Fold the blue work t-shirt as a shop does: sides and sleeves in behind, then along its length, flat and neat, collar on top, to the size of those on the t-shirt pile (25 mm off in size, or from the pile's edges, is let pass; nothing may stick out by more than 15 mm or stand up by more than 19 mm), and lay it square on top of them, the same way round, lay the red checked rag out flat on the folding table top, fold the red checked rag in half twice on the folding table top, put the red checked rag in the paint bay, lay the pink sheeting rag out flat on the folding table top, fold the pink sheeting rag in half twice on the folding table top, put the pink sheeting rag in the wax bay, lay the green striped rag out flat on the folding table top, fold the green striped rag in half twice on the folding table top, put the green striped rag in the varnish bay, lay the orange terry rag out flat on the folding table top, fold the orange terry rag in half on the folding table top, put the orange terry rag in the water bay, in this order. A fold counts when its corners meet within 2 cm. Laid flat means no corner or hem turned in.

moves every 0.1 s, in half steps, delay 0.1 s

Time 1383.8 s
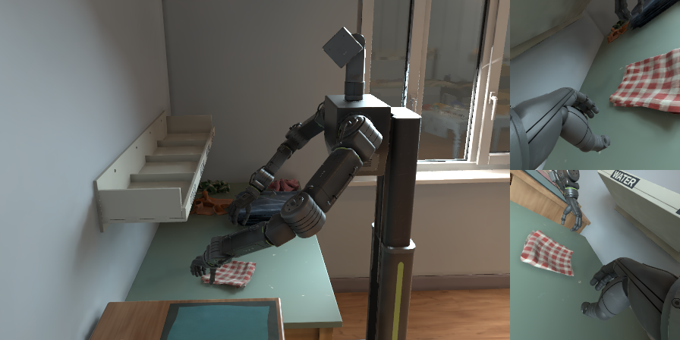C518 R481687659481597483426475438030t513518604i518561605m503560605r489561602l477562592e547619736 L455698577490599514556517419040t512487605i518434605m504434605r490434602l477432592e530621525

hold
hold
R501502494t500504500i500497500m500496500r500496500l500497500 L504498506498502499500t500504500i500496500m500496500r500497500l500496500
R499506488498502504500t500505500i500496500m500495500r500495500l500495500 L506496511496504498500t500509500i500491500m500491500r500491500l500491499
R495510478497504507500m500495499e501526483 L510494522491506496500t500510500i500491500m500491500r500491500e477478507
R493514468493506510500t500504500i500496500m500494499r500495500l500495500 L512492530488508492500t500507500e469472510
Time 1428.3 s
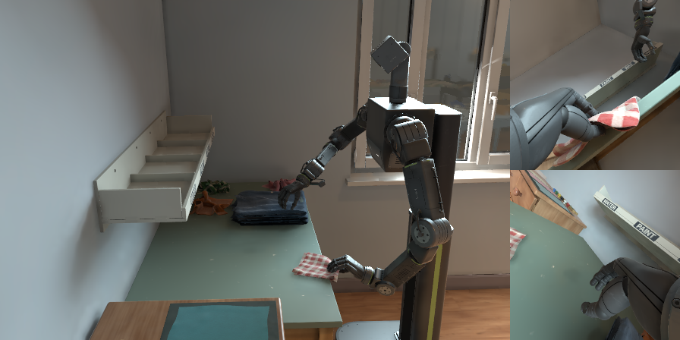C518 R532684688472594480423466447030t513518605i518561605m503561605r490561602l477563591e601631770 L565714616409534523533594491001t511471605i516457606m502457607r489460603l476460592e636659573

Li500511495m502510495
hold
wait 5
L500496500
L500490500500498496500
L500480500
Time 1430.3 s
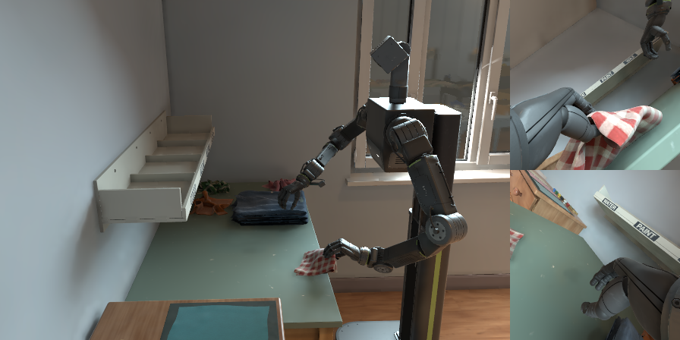C518 R531684688472594480423466447030t513518605i518561605m503561605r490561602l477563591e601631770 L559697617413546516546589492001t512471605i517457605m504458607r490462602l476460592e644651562

L478452505498496495500
L480452504498496495500
L482452505498496495500
L480454506500494496500
L479454508500494496500
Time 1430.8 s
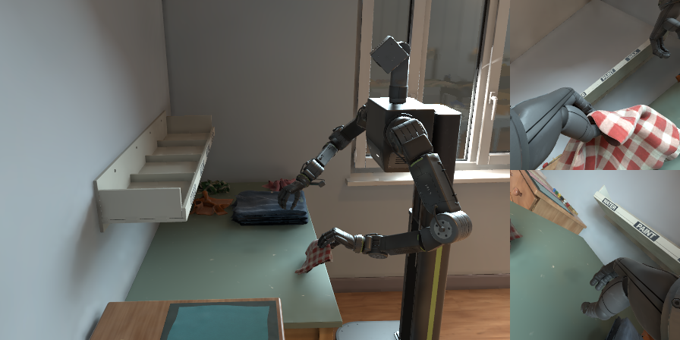C518 R531684688472594480423466447030t513518605i518561605m503561605r490561602l477563591e601631770 L555688617415551513550586492001t512471605i517457605m504458607r490462602l476460592e646649560

L477454507500496496500
L477454507500496496500
L477454507500496496500
L477454507500496496500
L476454509500496496500
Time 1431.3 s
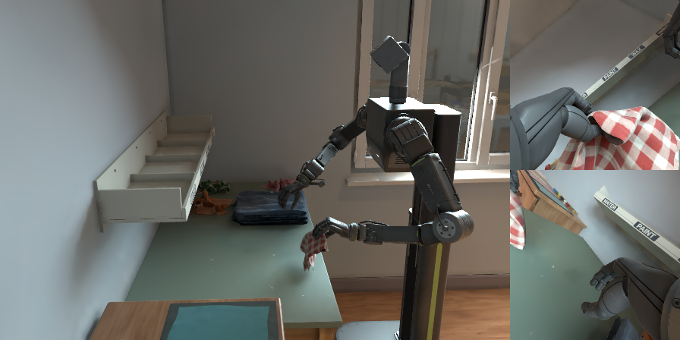C518 R531684688472594480423466447030t513518605i518561605m503561605r490561602l477563591e601631770 L550679619416554510553584494001t512471605i517457605m504458607r490462602l476460592e648650562

L476454509500496496500e512512526
L480458510499496497500
L482464509499496497500
L486472507
L489480504
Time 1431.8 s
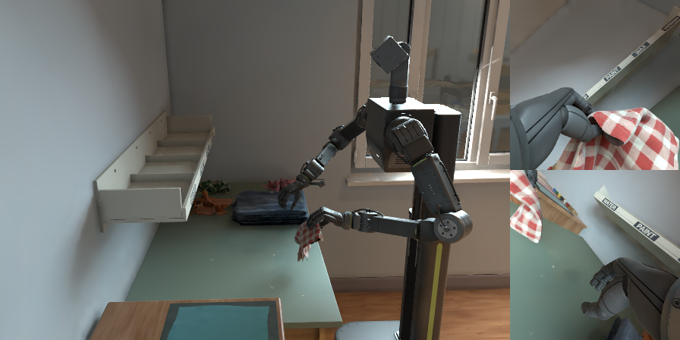C518 R531684688472594480423466447030t513518605i518561605m503561605r490561602l477563591e601631770 L545671621418557508556582495001t512471605i517457605m504458607r490462602l476460592e649652567

hold
hold
hold
hold
hold
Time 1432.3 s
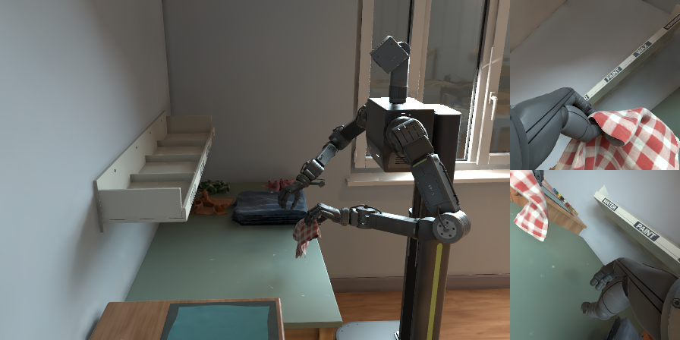C518 R531684688472594480423466447030t513518605i518561605m503561605r490561602l477563591e601631770 L544669621418557507556582495001t512471605i517457605m504458607r490462602l476460592e649653568

hold
L503498499
hold
hold
hold
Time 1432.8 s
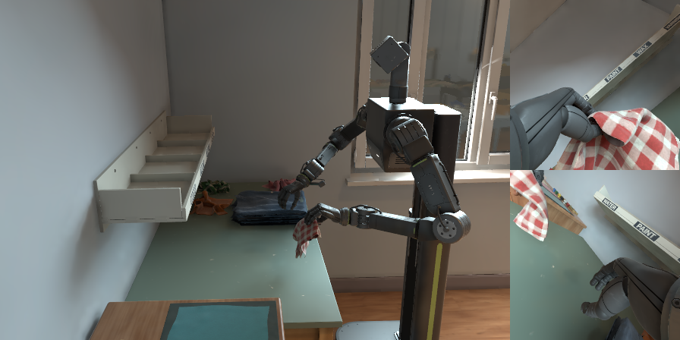C518 R531684688473594480423466447030t513518605i518561605m503561605r490561602l477563591e601631770 L544669621418557507556582495001t512471605i517457605m504458607r490462602l476460592e649652567

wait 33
R503496499 L502496501
R503488499e500490500 L502488501e501490503
R500474500e500476500 L503474499e501476503
R500458500e500460500 L503458499e500460500
R503442499e499448502 L503444499e500450500
R503436499e498442504 L503436499e502446501
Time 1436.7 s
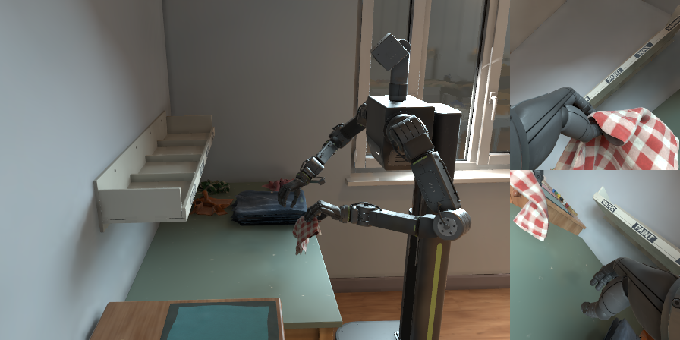C518 R531678688472594480423466447030t513518605i518561605m503561605r490561602l477563591e601625770 L544663621418557507556582495001t512471605i517457605m504458607r490462602l476460592e649647568

R503438499e499442502 L501438498e502446501
R503442499e500444500 L503442499e500446500
R503444499e500446500 L503446499e500446500
R502446501e500446500 L503446499e500446500
R502444501e500446500 L503444499e499448502
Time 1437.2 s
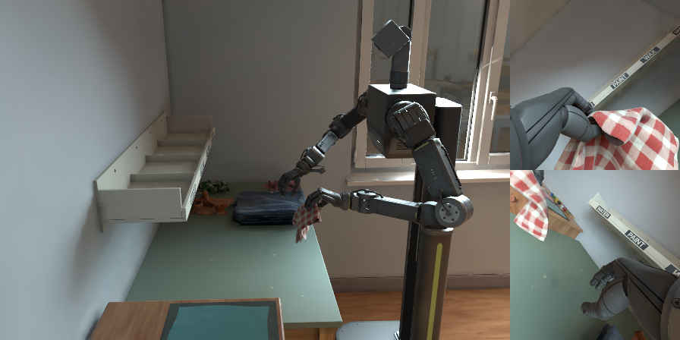C518 R531666688473594480423466447030t513518605i518561605m503561605r490561602l477563591e601614770 L544651621418557507556582495001t512471605i517457605m504458607r490462602l476460592e650636568

R500446500e500448500 L503446499e499448502
R501446498e500448500 L502446501e499448502
R501446498e500448500 L501448498e497448501
R503448499e500448500 L501448498e498448499
R503452499e501450498 L503452499e498448499
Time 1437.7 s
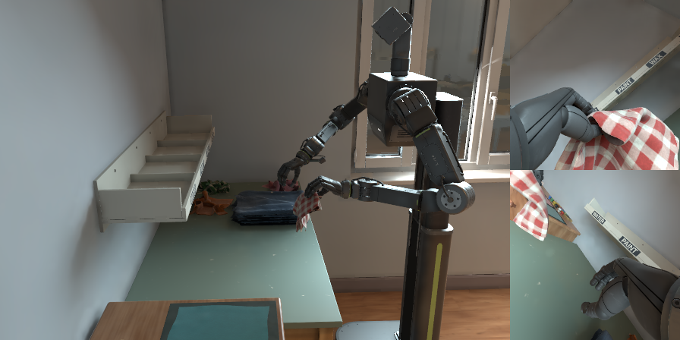C518 R531656688473594480423466447030t513518605i518561605m503561605r490561602l477563591e600603770 L544641621418557507556582495001t512471605i517457605m504458607r490462602l476460592e649625568

R503462499e502456496 L503462499e497450501
Le497468501
hold
hold
hold
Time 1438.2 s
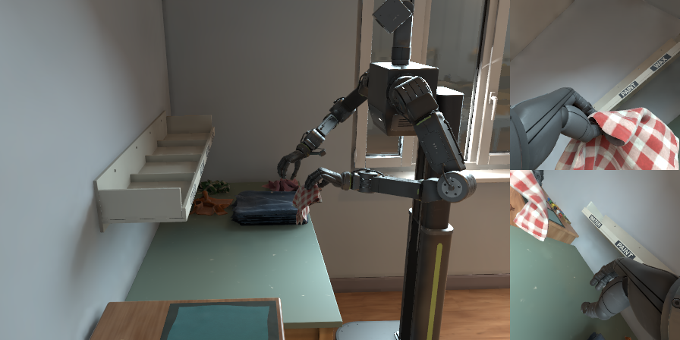C518 R531650688472594480423466447030t513518605i518561605m503561605r490561602l477563591e601597770 L544635621418557507556582495001t512471605i517457605m504458607r490462602l476460592e649619568

hold
hold
hold
B506497500
B517491500
B530484501
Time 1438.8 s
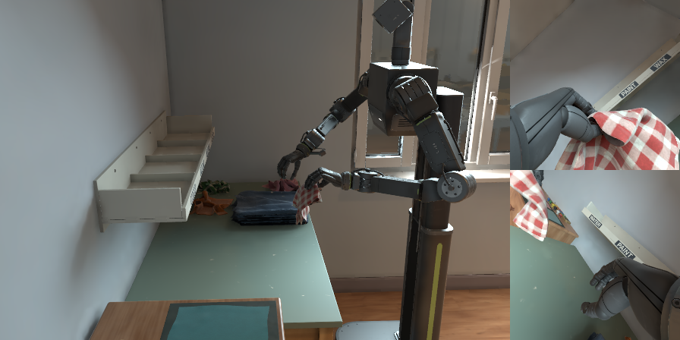C518 R530649689472594480423466446030t513518605i518561605m503561605r490561602l477563591e598597771 L542635622418556508556583495001t512471605i517457605m504458607r490462602l476460592e646619569

B540478501
B548474501
B553471500
B556470500
B555470501
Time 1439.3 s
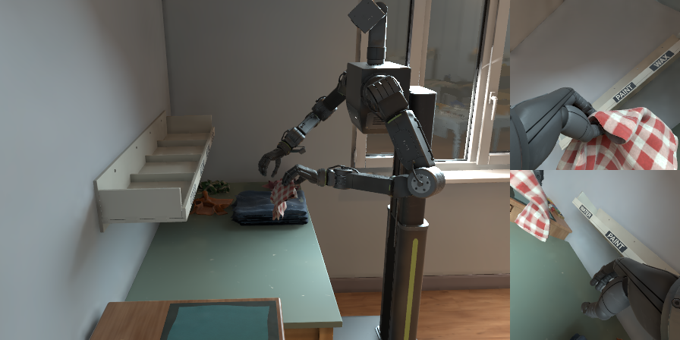C518 R503650703473594480423466446030t513518605i518561605m503561605r490561602l477563591e572597785 L515635637418557507556582495001t512471605i517457605m504458607r490462602l476460592e621619583

B551472501
B544476501
B534481500
B523487500
B511494500
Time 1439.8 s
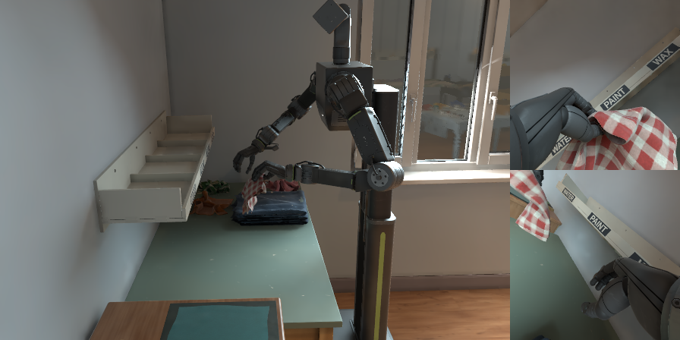C518 R482651715473594480423466446030t513518605i518561605m503561605r490561602l477563591e551597797 L494636648418557507557582495001t512471605i517457605m504458607r490462602l476460592e601619595

hold
hold
hold
hold
hold
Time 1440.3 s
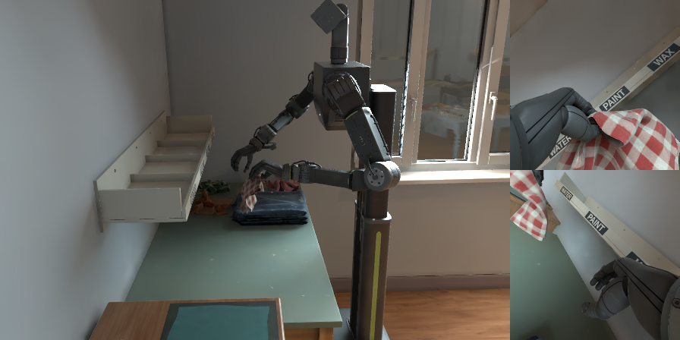C518 R482650714472594480423466446030t513518605i518561605m503561605r490561602l477563591e550597797 L494635648418556507556583495001t512471605i517457605m504458607r490462602l476460592e600619595

hold
hold
L505498498
hold
hold
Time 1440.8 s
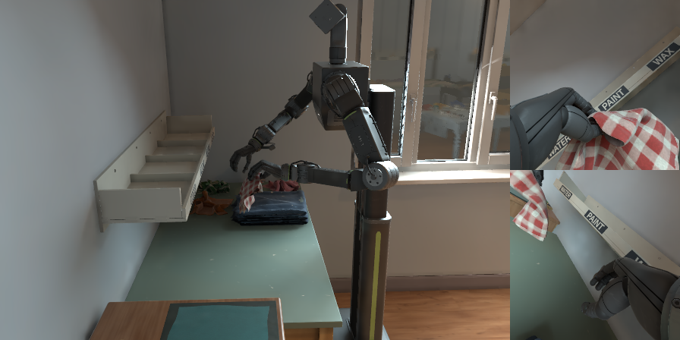C518 R481650715473594480423466446030t513518605i518561605m503561605r490561602l477563591e550597797 L494635648418557507556582495001t512471605i517457605m504458607r490462602l476460592e600619595

hold
hold
hold
hold
hold
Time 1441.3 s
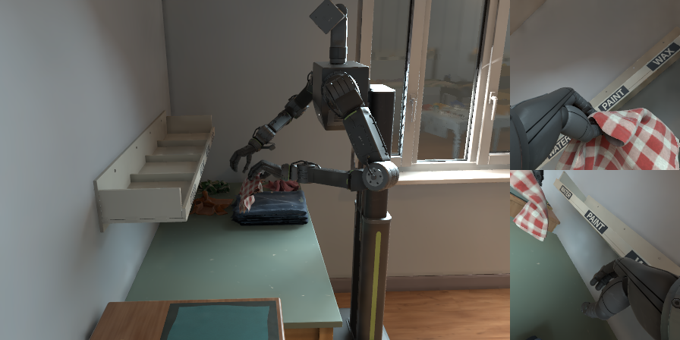C518 R481650715473594480423466446030t513518605i518561605m503561605r490561602l477563591e550597797 L494635648418557507556582495001t512471605i517457605m504458607r490462602l476460592e600619595

hold
hold
hold
hold
hold
hold
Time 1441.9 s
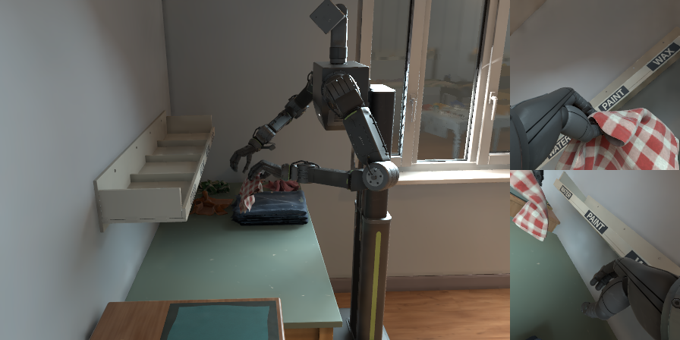C518 R481650715473594480423466446030t513518605i518561605m503561605r490561602l477563591e550597797 L494635648418557507556582495001t512471605i517457605m504458607r490462602l476460592e600619595

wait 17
L502492501
L499484502
L496470503501500503500
L491458505500500504500
L487444505500500504500
L483436508502498505500
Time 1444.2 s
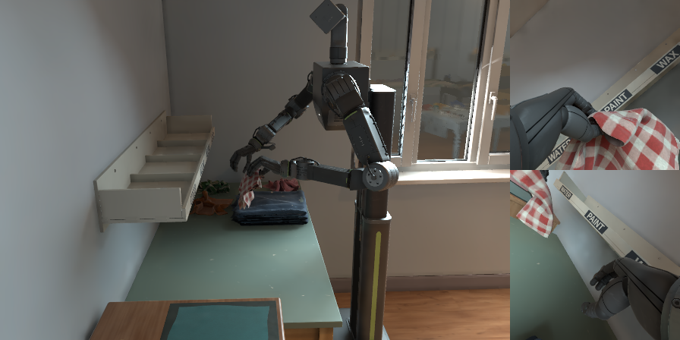C518 R481650715473594480423466446030t513518605i518561605m503561605r490561602l477563591e550597797 L492628649417555507555583495001t512471605i517457605m504458607r490462602l476460592e599620596

L478432510502498505500
L475432511501498507500
L473432510
L473432510499498506500
L472432509
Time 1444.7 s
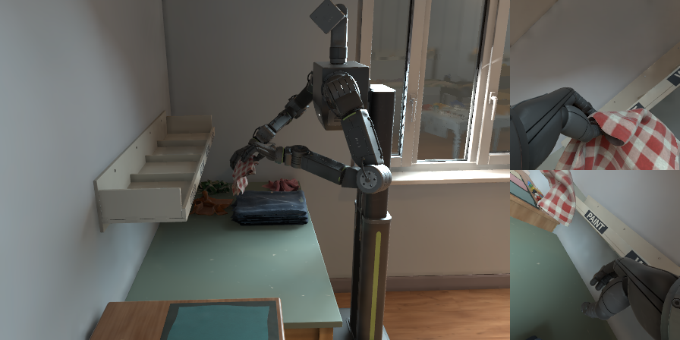C518 R481650715473594480423466446030t513518605i518561605m503561605r490561602l477563591e550597797 L487615651415552506552585496001t512471605i517457605m504458607r490462602l476460592e593623599

L469434510500498504500e438516504
L467434509500498504500e432514504
L467434509500498504500e429514506
L466434511500498504500e428514513
L465434513500496504500e425514518
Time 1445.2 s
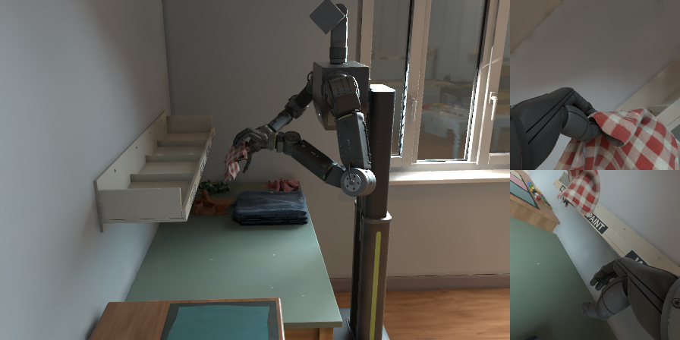C518 R481650715473594480423466446030t513518605i518561605m503561605r490561602l477563591e550597797 L479601653413550504550587497001t512471605i517457605m504458607r490462602l476460592e580627600

L464436512500496504500
L461438513500496504500
L459440512501496503500
L455442512501496503500
L450446512501496503500
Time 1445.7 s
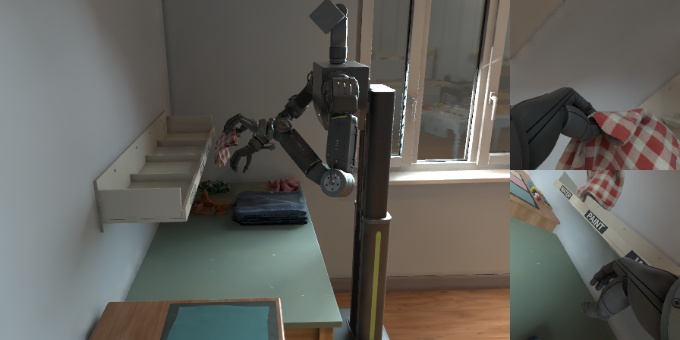C518 R481650715473594480423466446030t513518605i518561605m503561605r490561602l477563591e550597797 L469588656412548502548588499001t512471605i517457605m504458607r490462602l476460592e563628606

L446454512
L441464512501498503500
L438474511e429486520
L432482508
L430486507
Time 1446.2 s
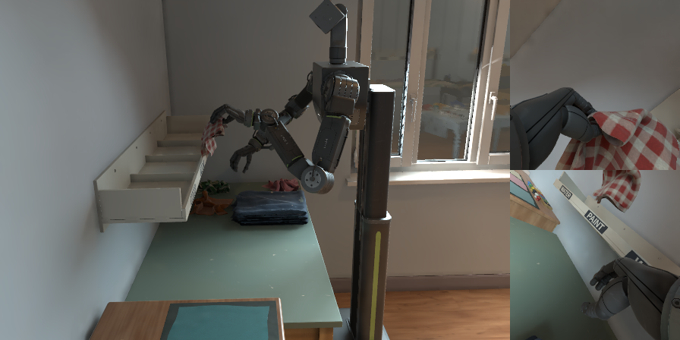C518 R481650715473594480423466446030t513518605i518561605m503561605r490561602l477563591e550597797 L456582658412547501547588500001t512471605i517457605m504458607r490462602l476460592e548626611

L429490506
L429492506
L429494506
L429494505
L430496503
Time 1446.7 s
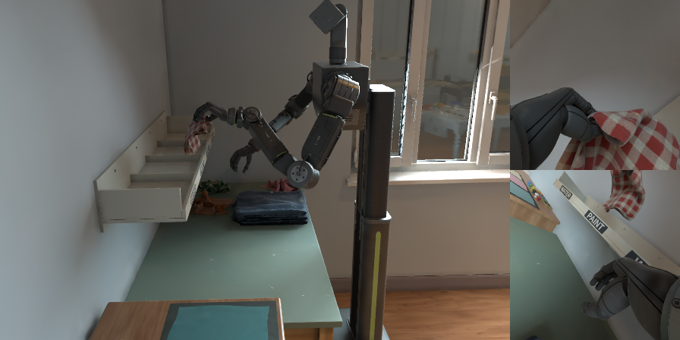C518 R481650715473594480423466446030t513518605i518561605m503561605r490561602l477563591e550597797 L442581660412547500547588500001t512471605i517457605m504458607r490462602l476460592e537623615

L431496501e455474512
L431498501
L432500499
L432504499
L431508501501500498500e456468508
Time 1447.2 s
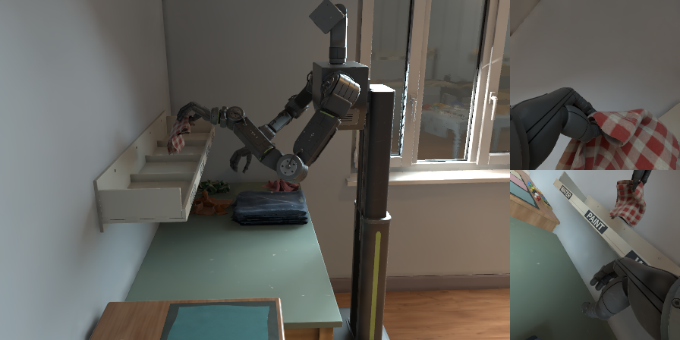C518 R481650715473594480423466446030t513518605i518561605m503561605r490561602l477563591e550597797 L427581660412547501547588500001t512471605i517457605m504458607r490462602l476460592e529618618

L431512501e453462500
L432516499499500497500e454462499
L433522497499500497500e458464500
L437526497e461464504
L442524497501500498500e465468508
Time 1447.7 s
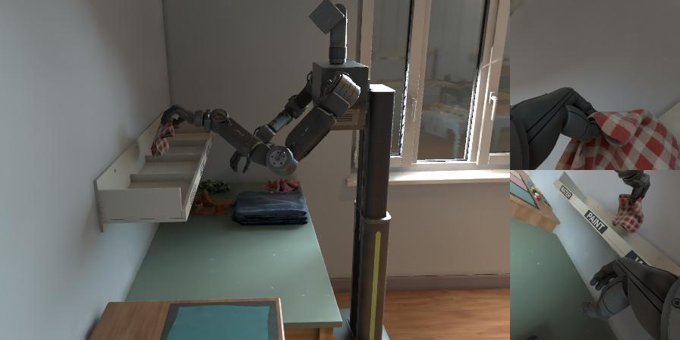C518 R481650715473594480423466446030t513518605i518561605m503561605r490561602l477563591e551597797 L412585661413549500549587500001t512471605i517457605m504458607r490462602l476460592e520611619

L450522499502500496500e472472513
L461516497e479480517
L472512498e484484515
L485508500e490492511
Le495496506
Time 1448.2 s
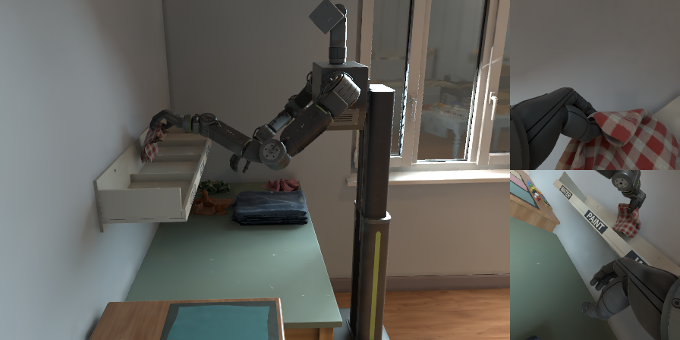C518 R481650715473594480423466446030t513518605i518561605m503561605r490561602l477563591e551597797 L403588661413550501550587500001t512471605i517457605m504458607r490462602l476460592e515606621

hold
hold
L504498497498500499500
hold
hold
hold
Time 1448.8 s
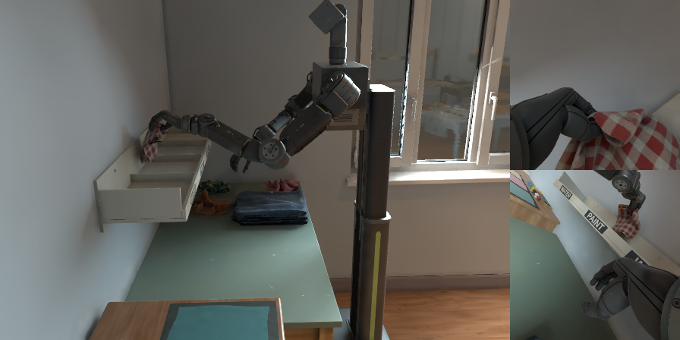C518 R481650715473594480423466446030t513518605i518561605m503561605r490561602l477563591e551597797 L403588661414550500550586500001t512471605i517457605m504458607r490462602l476460592e515606621

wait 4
L504502497
L503506499
L504512497
L505516498
L506522496501502498500
L508528497
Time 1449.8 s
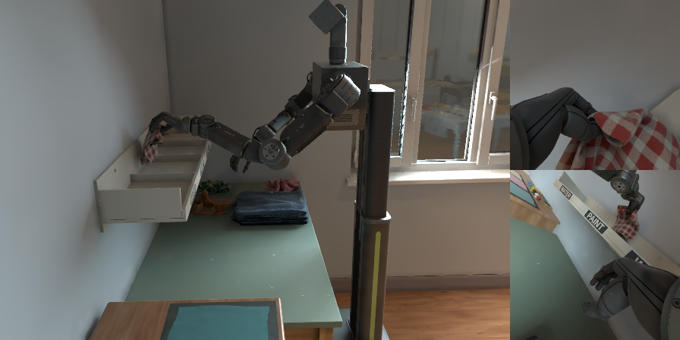C518 R481650715473594480423466446030t513518605i518561605m503561605r490561602l477563591e551597797 L403591661414550500550586500001t512471605i517457605m504458607r490462602l476460592e516607622

L508530497500500496500
L511532496500500496500
L514528498499500493500
L519528498500500491500
L523524498501500489500
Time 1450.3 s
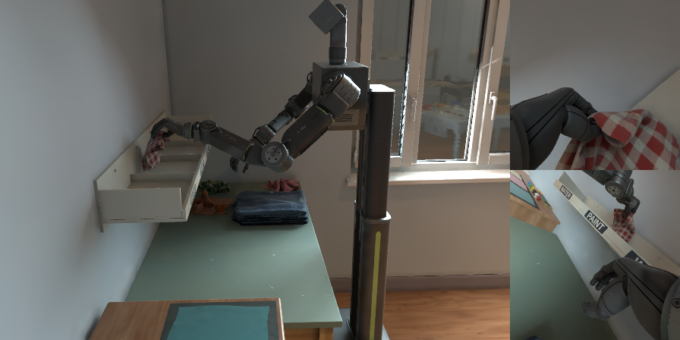C518 R481650715473594480423466446030t513518605i518561605m503561605r490561602l477563591e551597797 L405598660416554500554584499001t512471605i517457605m504458607r490462602l476460592e518610621

L525518498501500489500
L528514497499500488500
L529514498499500488500
L530516496500500487500
L530516496500500487500
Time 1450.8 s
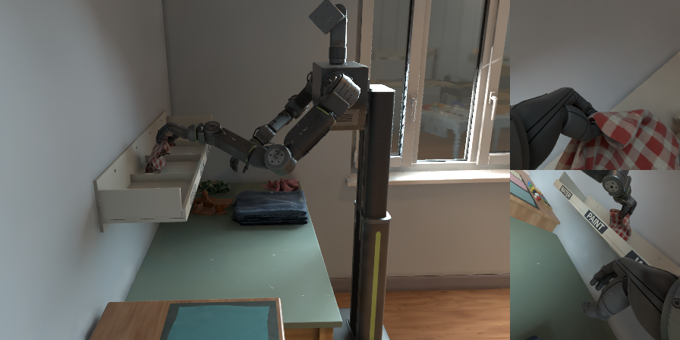C518 R481650715473594480423466446030t513518605i518561605m503561605r490561602l477563591e551597797 L410602660420560500560580499001t512471605i517457605m504458607r490462602l476460592e521612618

L530514496500500487500
L529516498500500485500
L528518497500500485500
L528518497500500485500
L527518499500500485500
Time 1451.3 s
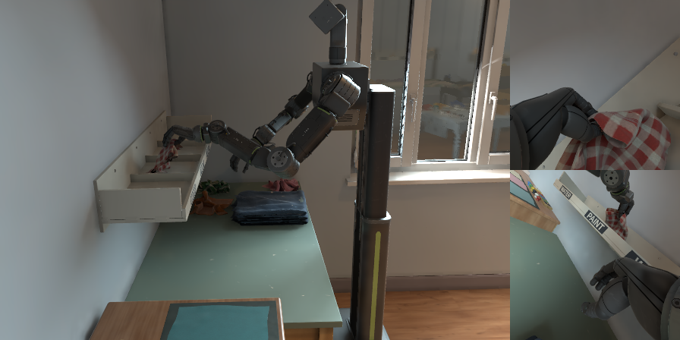C518 R481650715473594480423466446030t513518605i518561605m503561605r490561602l477563591e550597797 L416606660427568500568573499001t512471605i517457605m504458607r490462602l476460592e523613615

L525520498500500482500
L525520498500500482500
L525522498500500482500
L525522498500500482500
L524524496500500482500
